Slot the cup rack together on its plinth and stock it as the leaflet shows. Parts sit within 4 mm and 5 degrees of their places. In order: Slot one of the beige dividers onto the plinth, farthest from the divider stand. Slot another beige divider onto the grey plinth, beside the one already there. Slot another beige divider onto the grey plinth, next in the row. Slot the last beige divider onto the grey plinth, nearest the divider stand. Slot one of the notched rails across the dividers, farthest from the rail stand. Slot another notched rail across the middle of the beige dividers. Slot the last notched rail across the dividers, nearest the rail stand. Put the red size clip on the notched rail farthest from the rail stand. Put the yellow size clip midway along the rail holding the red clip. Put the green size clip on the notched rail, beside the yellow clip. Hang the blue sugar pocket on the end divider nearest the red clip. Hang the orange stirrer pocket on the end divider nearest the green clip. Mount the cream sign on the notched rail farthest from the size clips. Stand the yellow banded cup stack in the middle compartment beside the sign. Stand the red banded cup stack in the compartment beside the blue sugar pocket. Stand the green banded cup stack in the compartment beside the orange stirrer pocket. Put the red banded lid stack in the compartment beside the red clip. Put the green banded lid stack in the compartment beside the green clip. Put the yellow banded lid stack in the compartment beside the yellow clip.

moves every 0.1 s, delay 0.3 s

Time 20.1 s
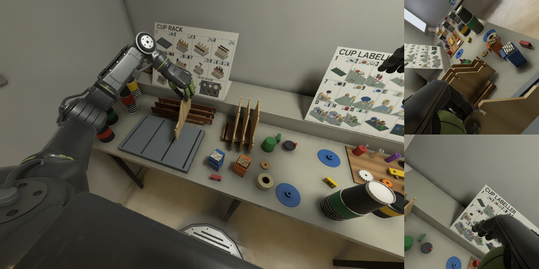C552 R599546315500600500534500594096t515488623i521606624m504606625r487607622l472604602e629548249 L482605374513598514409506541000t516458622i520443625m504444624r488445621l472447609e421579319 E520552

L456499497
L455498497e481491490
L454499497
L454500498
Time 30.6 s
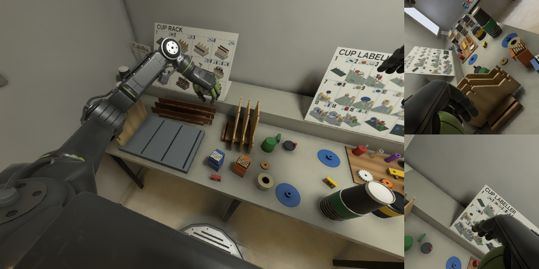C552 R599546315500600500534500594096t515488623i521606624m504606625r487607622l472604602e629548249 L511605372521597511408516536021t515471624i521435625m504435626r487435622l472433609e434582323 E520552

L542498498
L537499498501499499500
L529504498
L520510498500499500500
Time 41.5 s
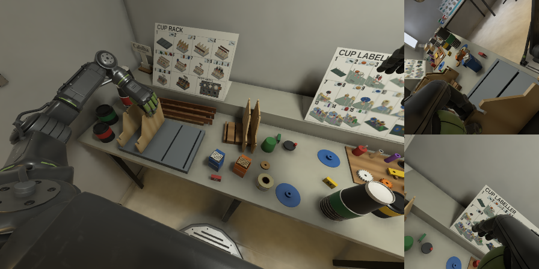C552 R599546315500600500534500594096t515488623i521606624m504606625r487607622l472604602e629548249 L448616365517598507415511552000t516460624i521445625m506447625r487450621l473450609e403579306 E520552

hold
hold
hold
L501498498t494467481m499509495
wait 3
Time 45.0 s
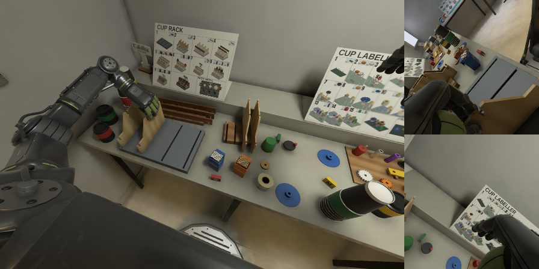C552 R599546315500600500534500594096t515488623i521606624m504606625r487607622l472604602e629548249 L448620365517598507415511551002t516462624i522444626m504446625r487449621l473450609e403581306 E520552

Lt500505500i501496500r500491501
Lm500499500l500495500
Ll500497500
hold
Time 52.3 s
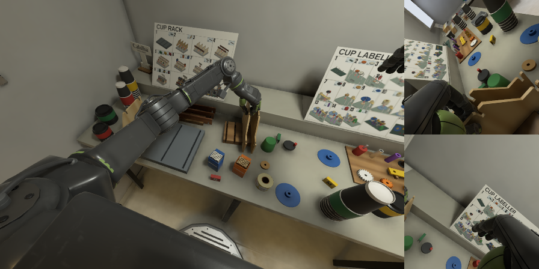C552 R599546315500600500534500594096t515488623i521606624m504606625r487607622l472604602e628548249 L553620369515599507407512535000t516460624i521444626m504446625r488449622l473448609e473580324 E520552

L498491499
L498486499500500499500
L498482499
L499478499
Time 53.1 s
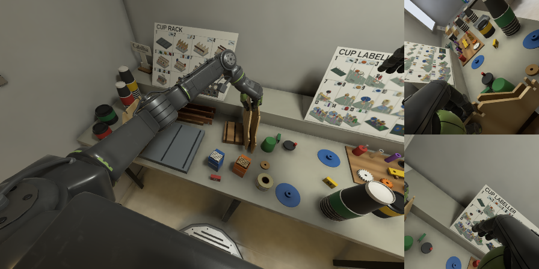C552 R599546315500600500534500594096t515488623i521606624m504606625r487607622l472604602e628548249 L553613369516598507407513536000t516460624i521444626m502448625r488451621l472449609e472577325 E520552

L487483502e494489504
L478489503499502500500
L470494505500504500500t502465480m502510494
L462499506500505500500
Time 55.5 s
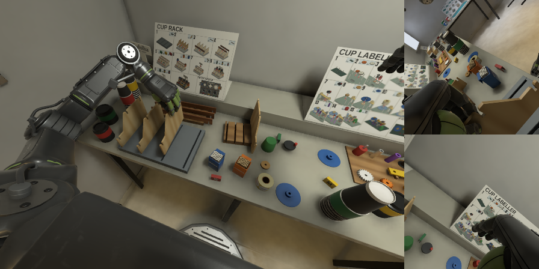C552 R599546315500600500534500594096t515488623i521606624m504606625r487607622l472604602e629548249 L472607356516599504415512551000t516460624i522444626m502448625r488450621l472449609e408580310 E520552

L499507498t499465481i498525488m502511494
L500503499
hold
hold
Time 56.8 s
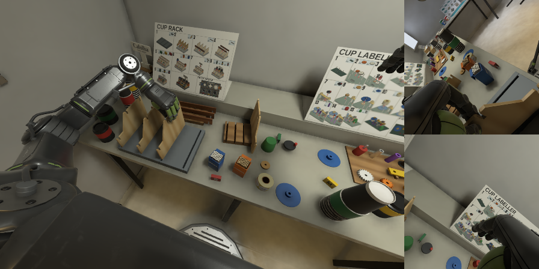C552 R599546315500600500534500594096t515488623i521606624m504606625r487607622l472604602e629548249 L471614356516599504415512551000t515461624i522446625m509447625r488450622l472449609e406583308 E520552

hold
hold
L501499498500499502500
L501499497500498503500
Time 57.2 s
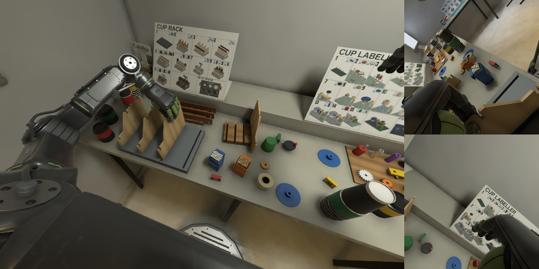C552 R599546315500600500534500594096t515488623i521606624m504606625r487607622l472604602e629548249 L471615356516599504415512551000t514461624i520445625m505447625r488449622l472449609e406583308 E520552

L501499497501498503500
L500499497501498503500
L500500498500499503500
L501500498500499503500t502464481
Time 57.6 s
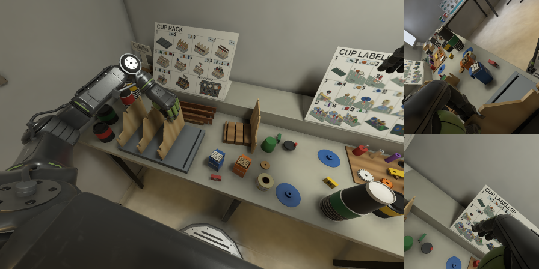C552 R599546315500600500534500594096t515488623i521606624m504606625r487607622l472604602e629548249 L471615355513599504414510550000t514461624i520445625m506447625r488449622l472449609e406583308 E520552

L501500498500498503500
hold
L500498498500499501500
hold
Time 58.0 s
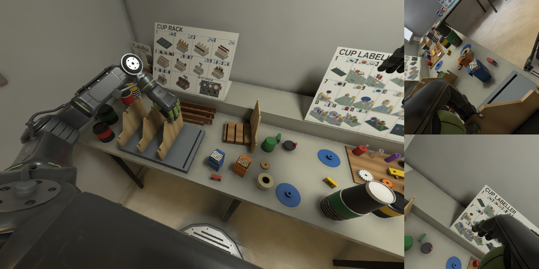C552 R599546315500600500534500594096t515488623i521606624m504606625r487607622l472604602e629548249 L471615355509599505413506548000t514461624i520445625m506447625r488449622l472449609e406582308 E520552

hold
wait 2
L500499499500501501500
hold
hold
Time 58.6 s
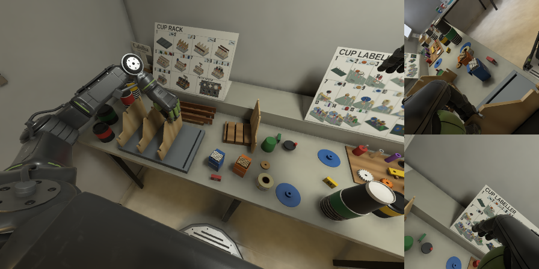C552 R599546315500600500534500594096t515488623i521606624m504606625r487607622l472604602e629548249 L471615355507600505412504547000t514461624i520445625m506447625r488449622l472449609e406582308 E520552

L500500499501500500500
L500501499
L500501499
L501501499
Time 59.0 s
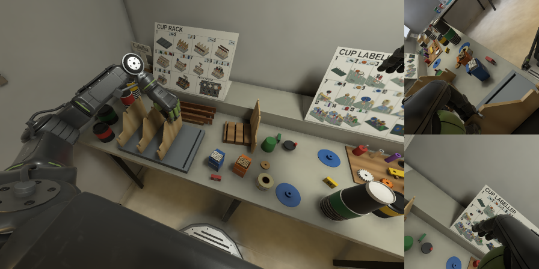C552 R599546315500600500534500594096t515488623i521606624m504606625r487607622l472604602e629548249 L471615355506600505412503548000t514461624i520445625m506447625r488449622l472449609e406582308 E520552

L501501499t503464481m499510495r501506497
L500501499
hold
L500499498
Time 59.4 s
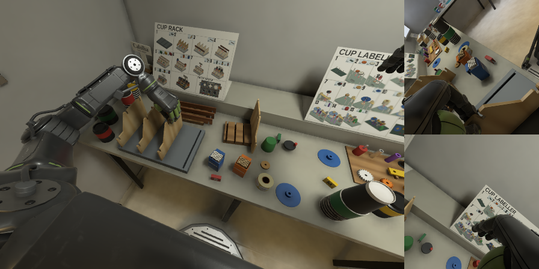C552 R599546315500600500534500594096t515488623i521606624m504606625r487607622l472604602e629548249 L471617355506600505412503548000t514461624i520445625m506447625r488449622l472449609e406582308 E520552

hold
L500499499
hold
L500500499
L500502499
L500503499
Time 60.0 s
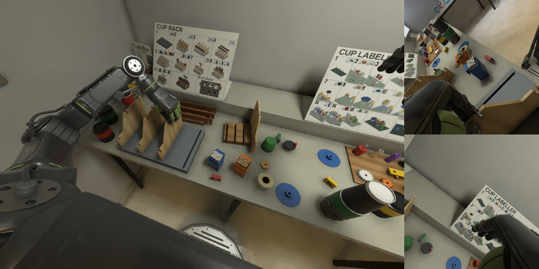C552 R599546315500600500534500594096t515488623i521606624m504606625r487607622l472604602e629548249 L471617355506600505412503548000t514461624i520445625m504447625r488450622l472449609e406583308 E520552

L500504500499500500500
L500504500
L500502499
L500501499
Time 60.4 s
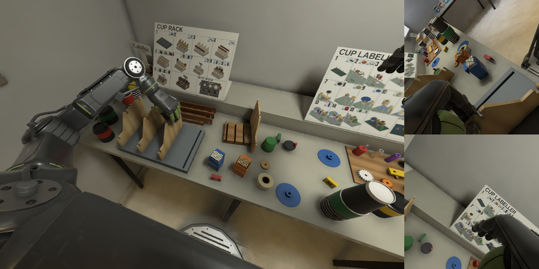C552 R599546315500600500534500594096t515488623i521606624m504606625r487607622l472604602e629548249 L471618355506600505412503548000t514461624i520445625m504447625r488450622l472449609e406583307 E520552

hold
hold
Lt501481492i500512495m500505497r500503499
Lt500499500i500501500m500501500r500501500
Lt500502500i500498500m500498500r500498500l500498500
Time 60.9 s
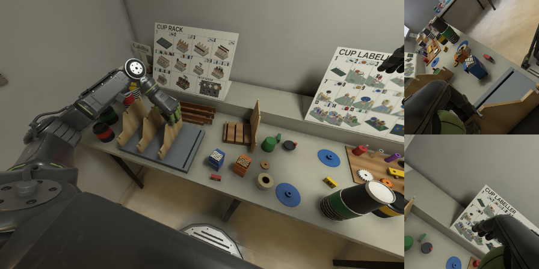C552 R599546315500600500534500594096t515488623i521606624m504606625r487607622l472604602e629548249 L471620355506600505412504548000t514461624i520445625m504447625r488450622l472449609e407584308 E520552

Lt500503500i499496500m500495500r500495500l500495500
Lt500508500i500490500m500490500r500488500l500485500
Lt500509499i500489499m500490500r501491499l500487500
L500499498500501500500t500506500i500494500r500491500
Li500499500r500495500l500496500
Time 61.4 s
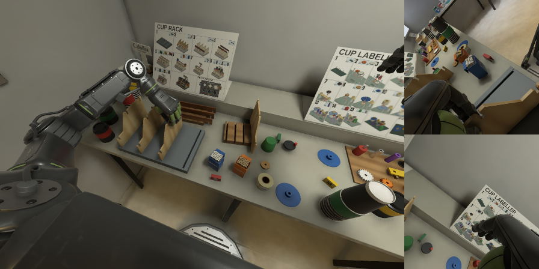C552 R599546315500600500534500594096t515488623i521606624m504606625r487607622l472604602e629548249 L471620355506600504412503548007t514464624i520442625m504444625r487446622l473445609e407584308 E520552

Lt501500500
Ll500499500
hold
hold
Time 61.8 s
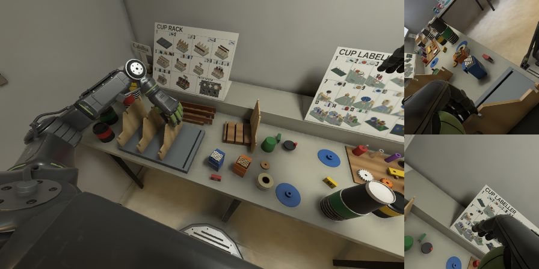C552 R599546315500600500534500594096t515488623i521606624m504606625r487607622l472604602e629548249 L471620355506600504413504548022t514472624i520434625m504435625r488436622l473434609e407584308 E520552

L500495499
L500491499
L500484499
L500478499
L502475499
L507475500500499500500
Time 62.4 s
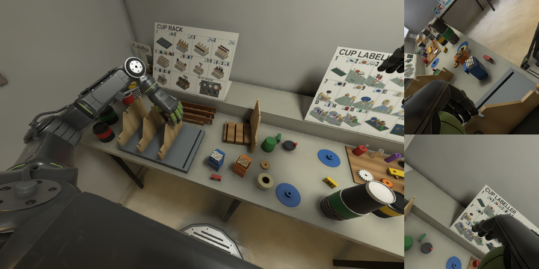C552 R599546315500600500534500594096t515488623i521606624m504606625r487607622l472604602e629548249 L471619355506600504413504548021t515471624i521435625m504435625r488435622l473433609e407583308 E520552

L518480501
L529486503500499500500
L538492505500498500500
L544496506500497499500
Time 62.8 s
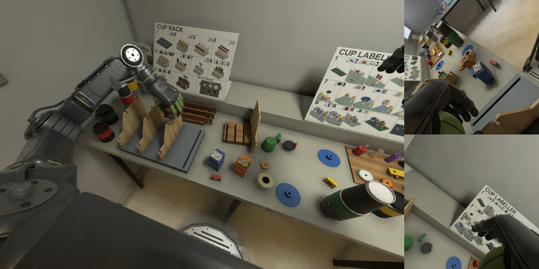C552 R599546315500600500534500594096t515488623i521606624m504606625r487607622l472604602e629548249 L473608355506600504412504548021t515471624i521435625m504435625r488435622l473433609e408581310 E520552

L546498506e531501516
L546497506501498499500
L546497505501497499500
L547498505501497499500
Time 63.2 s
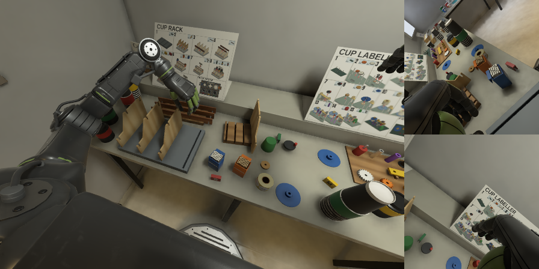C552 R599546315500600500534500594096t515488623i521606624m504606625r487607622l472604602e629548249 L490605358507600504411504545021t515471624i521435625m504435625r488435622l473433609e418581317 E520552

L547499505501498499500
L547499505501498498500
L547497505500497498500
L546496504500497499500
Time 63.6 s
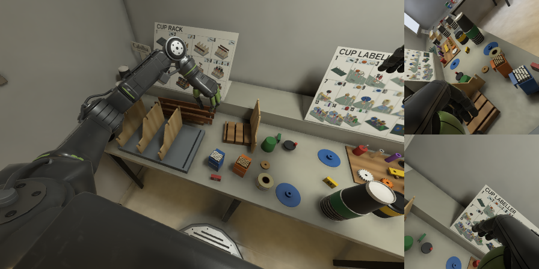C552 R599546315500600500534500594096t515488623i521606624m504606625r487607622l472604602e629548249 L510605361507600505409505542021t515471624i521435625m504435625r488435622l473433609e433581323 E520552

L546497504501498499500
L546497504501498499500
L546497504501497499500
L546497504501497499500
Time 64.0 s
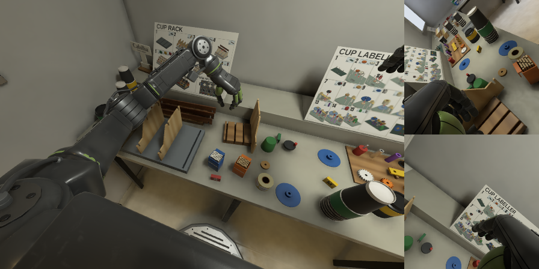C552 R599546315500600500534500594096t515488623i521606624m504606625r487607622l472604602e628548249 L530604363509600505408506539021t515471624i521435625m504435625r488435622l473433609e450579326 E520552

L543497504501498499500
L538497505501498499500
L531502504501498498500
L522508502
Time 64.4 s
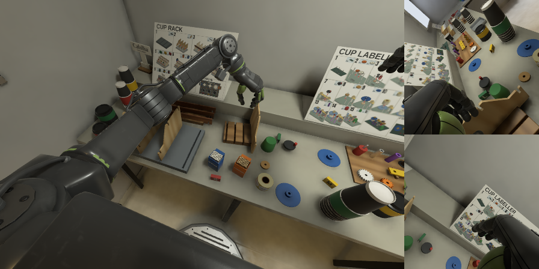C552 R599546315500600500534500594096t515488623i521606624m504606625r487607622l472604602e628548249 L550604366509599505407507535021t515471624i521435625m504435625r488435622l473433609e468574327 E520552

L511514501
L503516500
L499515499
L499510499
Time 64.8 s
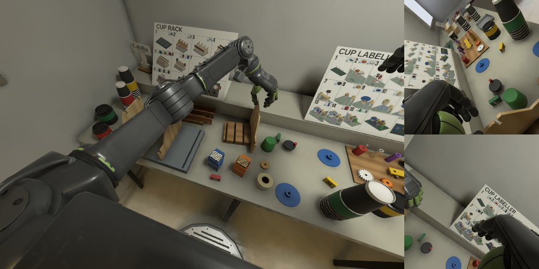C552 R599546315500600500534500594096t515488623i521606624m504606625r487607622l472604602e628548249 L563606368510599506406508534021t515471624i521435625m504435625r488435622l473433609e483568324 E520552

hold
L498500498
hold
hold
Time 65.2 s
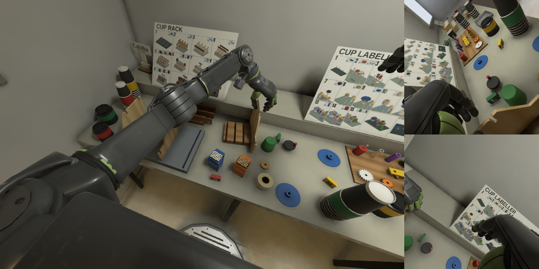C552 R599546315500600500534500594096t515488623i521606624m504606625r487607622l472604602e628548249 L563612368511599506406508534021t515471624i521435625m504435625r488435622l473433609e486570322 E520552

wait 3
L497499498
hold
L497499499
hold
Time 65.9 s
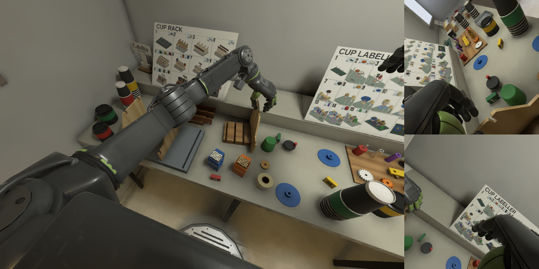C552 R599546315500600500534500594096t515488623i521606624m504606625r487607622l472604602e628548249 L563612368511599506406508534021t515471624i521435625m504435625r488435622l473433609e485570322 E520552

hold
L498500498t500496500i500504500m500504500r500504500l500504500
L498503498
L498508499500499500500t500498500i500502500m500501500
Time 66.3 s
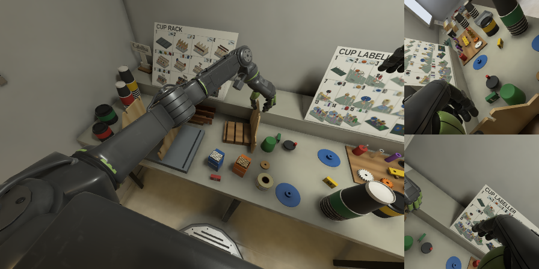C552 R599546315500600500534500594096t515488623i521606624m504606625r487607622l472604602e628548249 L563612368511599506406508534021t515471624i521435625m504435625r488435622l473433609e485571322 E520552

L499510499t501492498i500504499m500501500
L499511499t500499500i500501500e504498498
L499510499t500493498i500504499m500502500
L498507499t501487495i500508497m500504498
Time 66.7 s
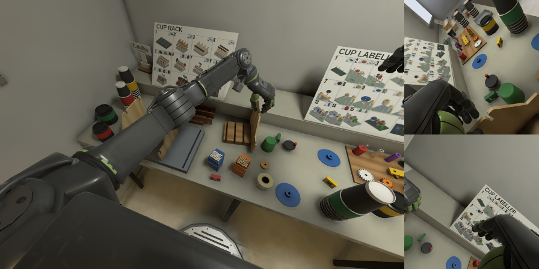C552 R599546315500600500534500594096t515488623i521606624m504606625r487607622l472604602e628548249 L563614368511599506406508533015t515468624i521439625m504438625r488439622l473436609e485572322 E520552

L499505498t500499500i500501500m500501500
L498501499t500497499i500503499m500501500r500505500l500505500
Lt500495499i500505499m500501500
Li500504498
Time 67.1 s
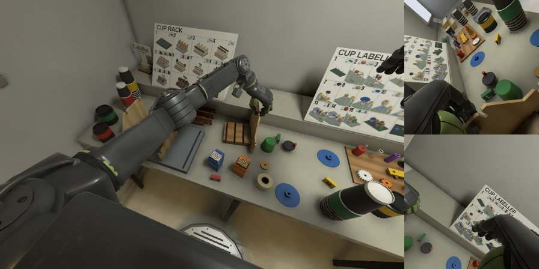C552 R599547315500600500534500594096t515488623i521606624m504606625r487607622l472604602e628548249 L563620368511599506406508533004t516460622i521442624m504441624r488439622l473437609e485573322 E520552

Lt500496499i500504499r500502500l500502500
Lt500495498i500505498l500502500
Lt502483493i499512496m500504499r500501500
Lt504471485i499519492m501507497
Lt504471484i499520491m501507497
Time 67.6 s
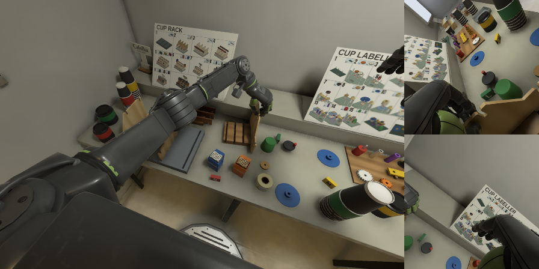C552 R599546315500600500534500594096t515488623i521606624m504606625r487607622l472604602e628548249 L563620368511599506406508533003t516460622i521442624m504442624r488444622l473441609e485573322 E520552

L498499498t504472484i499522490m500508496r500501500l500501500
Lr500502500
Lt503472485i498523490l500501500
Lr501506497
hold
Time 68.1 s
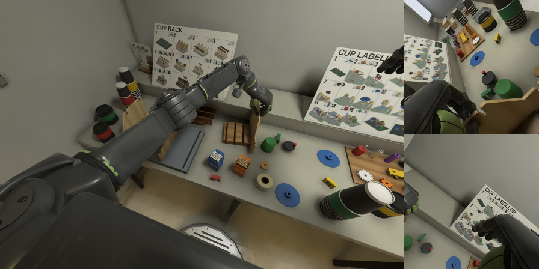C552 R599546315500600500534500594096t515488623i521606624m504606625r487607622l472604602e628548249 L563620368511599506406508533000t517457621i522442625m505443624r488444622l473443609e485573321 E520552

hold
L499496499t504471484r500503499
L499492499
L500486498
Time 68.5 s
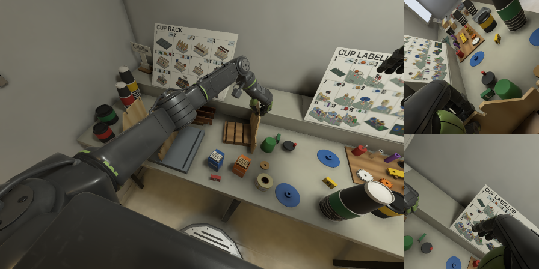C552 R599546315500600500534500594096t515488623i521606624m504606625r487607622l472604602e628548249 L563620368511599506406508533000t516457622i519442625m503444623r488446621l473444609e485573322 E520552

L499482498
L499479498e499488504
L498478499
L497479499t503472485i501524489m501508497r501503499
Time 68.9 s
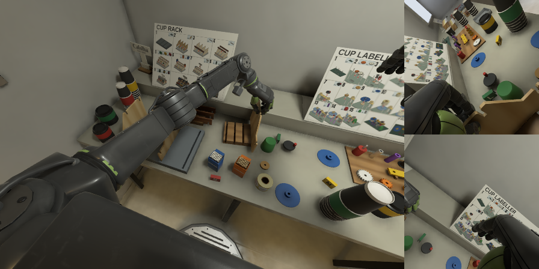C552 R599547315500600500534500594096t515488623i521606624m504606625r487607622l472604602e628548249 L563617368511599506406508533000t516457622i519442625m503444623r487446621l473444609e485572322 E520552

L496480499
L493480500
L488482501500501500500
L478488502500502500500
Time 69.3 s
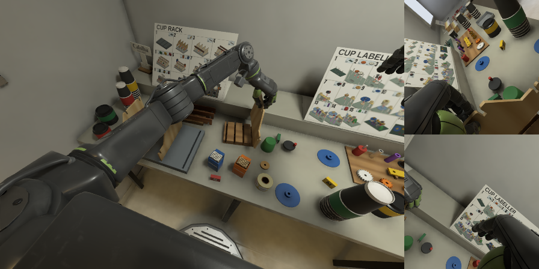C552 R599546315500600500534500594096t515488623i521606624m504606625r487607622l472604602e628548249 L563608368510599506406508533000t516457622i519442625m503444624r488447621l473444609e484568323 E520552

L470492504500503500500
L462497506500504500500
L458499507499505500500
L455500508499505500500
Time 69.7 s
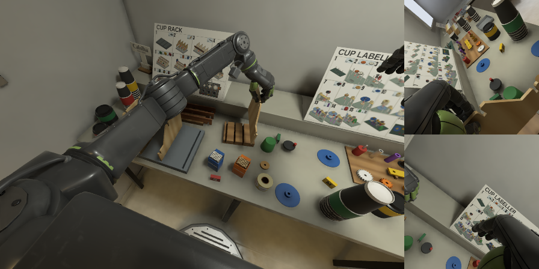C552 R599546315500600500534500594096t515488623i521606624m504606625r487607622l472604602e628548249 L557602369511599506407508535000t516458622i519442625m503445624r488447621l473444609e479567326 E520552

L455500508500505500500
L455501508500505500500
L455501507500505500500e474499503
L454501505500504500500
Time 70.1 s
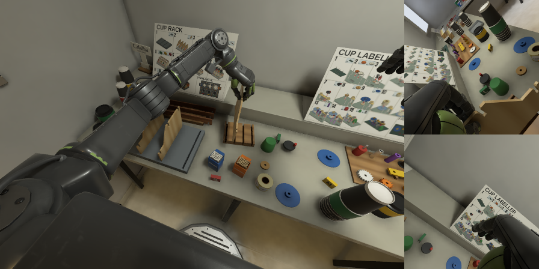C552 R599546315500600500534500594096t515488623i521606624m504606625r487607622l472604602e628548249 L539602372511599505409508541000t516458622i519442625m503445624r488447621l473444609e467570328 E520552

L454500500500504500500t502472484i501524488r500502499
L457501488499503500500
L462501477499502500500
L467503467
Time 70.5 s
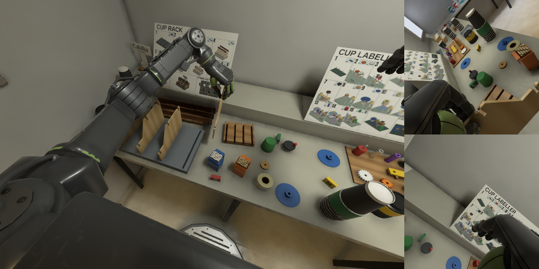C552 R599546315500600500534500594096t515488623i521606624m504606625r487607622l472604602e628548249 L520603375512599505412508547000t516458622i519442625m503445624r488447621l473444609e454571329 E520552

L472503463500501500500
L475503462e459510484
L477501464
L480502468
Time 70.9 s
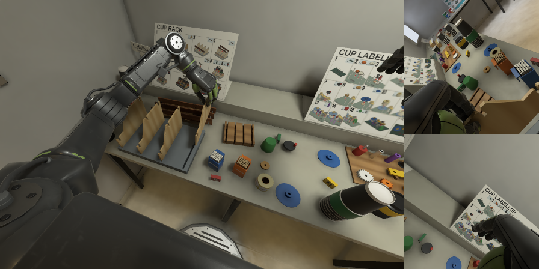C552 R599546315500600500534500594096t515488623i521606624m504606625r487607622l472604602e629548249 L505604365512599505413508550000t516458622i519442625m504445624r488447621l473444609e436577325 E520552

L485504474
L490509482t501472485m501508496r500502499
L494512490
L498514495
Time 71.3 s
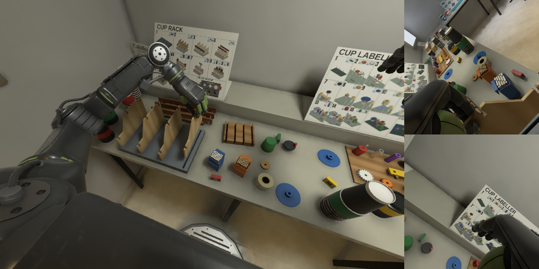C552 R599546315500600500534500594096t515488623i521606624m504606625r487607622l472604602e629548249 L496605351512599505414508550000t516458622i519442625m504445624r488447621l473444609e420581318 E520552

L499515498
L500512499
L500508499
L500503499
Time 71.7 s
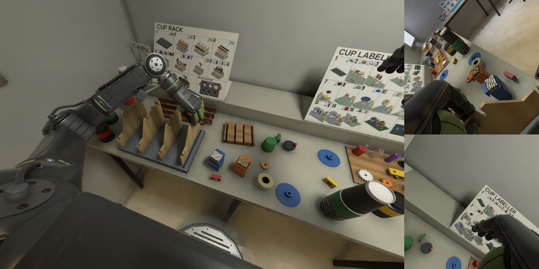C552 R599546315500600500534500594096t515488623i521606624m504606625r487607622l472604602e629548249 L494610347512599504414508550000t516458622i519442625m504444624r488447621l473444609e415583314 E520552

hold
hold
hold
hold
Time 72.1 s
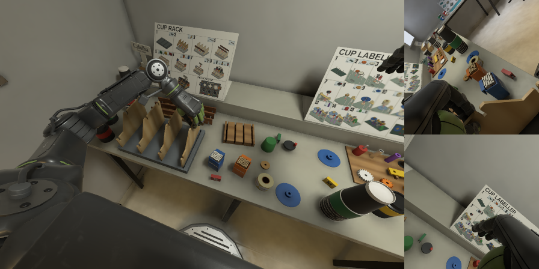C552 R599546315500600500534500594096t515488623i521606624m504606625r487607622l472604602e629548249 L494615347512599504414508550000t516458622i519442625m504444624r488447621l473444609e414585313 E520552

L501499499
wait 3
Lt500473485i500524488m501508495r500501500
L500499499500500499500
L499499499499501498500
L499500499499501498500
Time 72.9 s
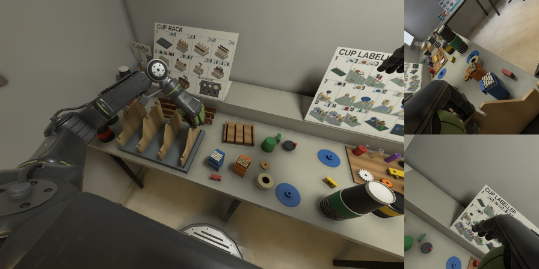C552 R599546315500600500534500594096t515488623i521606624m504606625r487607622l472604602e629548249 L494615347512599504414508550000t516458622i519442625m504444624r488447621l473444609e415585313 E520552

L499500499499501498500i499523488r500503499
L499499500499501498500
L498499500499501498500
hold
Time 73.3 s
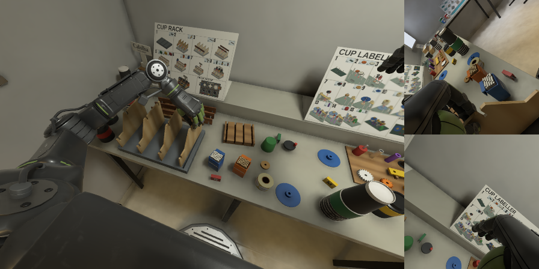C552 R599546315500600500534500594096t515488623i521606624m504606625r487607622l472604602e629548249 L494615347514599503415511551000t516458622i521443625m505444624r487445622l473444609e415585313 E520552

hold
L500498499
hold
hold
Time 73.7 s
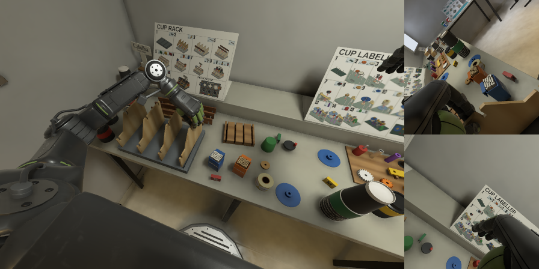C552 R599546315500600500534500594096t515488623i521606624m504606625r487607622l472604602e629548249 L494615347516599501415513551000t515458622i519443625m505444624r487446622l473444609e415586312 E520552

L500499499500499499500
hold
L500498498500498500500
L500498498500497500500
L500499499500497500500
hold
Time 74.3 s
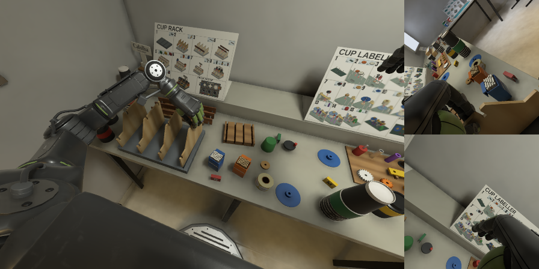C552 R599546315500600500534500594096t515488623i521606624m504606625r487607622l472604602e629548249 L494615347517598501415514551000t515458622i519443625m505444624r487446622l473444609e414586312 E520552

hold
hold
Lt502473486i500524488r501502499
L500499498499499501500
